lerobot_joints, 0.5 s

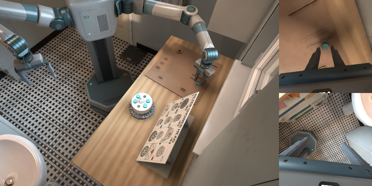R joints -16 125 19 122 -61 73 -142, 446 -403 251, 0 0 -100, 0 -100 0, 128. L joints 86 58 -92 71 -90 85 -61, 662 545 51, 0 0 -100, 96 28 0, 39. Torso joints 682. Base. Camera 1245 -96 1088, -52 18 -84, 35 94 -1
{"right_j1.pos": -15.7, "right_j2.pos": 125.1, "right_j3.pos": 18.9, "right_j4.pos": 122.1, "right_j5.pos": -60.6, "right_j6.pos": 72.8, "right_j7.pos": -141.7, "right_grip.pos": 100, "left_j1.pos": 86.4, "left_j2.pos": 58.0, "left_j3.pos": -91.5, "left_j4.pos": 70.6, "left_j5.pos": -90.5, "left_j6.pos": 85.0, "left_j7.pos": -61.0, "left_grip.pos": 30, "t1.pos": 682.5, "forward.pos": 0.0, "left.pos": 0.0, "turn_left.pos": 0.0}

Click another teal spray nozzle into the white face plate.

{"right_j1.pos": -15.7, "right_j2.pos": 125.1, "right_j3.pos": 18.9, "right_j4.pos": 122.1, "right_j5.pos": -60.6, "right_j6.pos": 72.8, "right_j7.pos": -141.7, "right_grip.pos": 100, "left_j1.pos": 84.4, "left_j2.pos": 57.7, "left_j3.pos": -91.5, "left_j4.pos": 69.6, "left_j5.pos": -90.4, "left_j6.pos": 82.8, "left_j7.pos": -61.1, "left_grip.pos": 30, "t1.pos": 682.5, "forward.pos": 0.0, "left.pos": 0.0, "turn_left.pos": 0.0}
